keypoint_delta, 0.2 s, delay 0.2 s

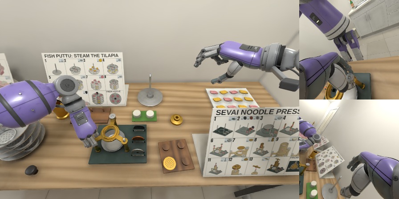R 183 257 350, -38 87 32, -66 -50 56, 60, tips 15 10 124, 24 85 125, 7 85 125, -10 40 66. L -232 496 234, 1 100 1, -56 0 83, 19, tips 16 -29 124, 24 -63 125, 5 -64 125, -10 -43 56. Base. Head 0 48. Camera 620, 0 74 67, 100 0 0

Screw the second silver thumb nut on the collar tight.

R501501500496497502502501497i500500500r500500500 L503500501516501490481500506t499475491i498510497m500511495r500501500 B500500500 E500500
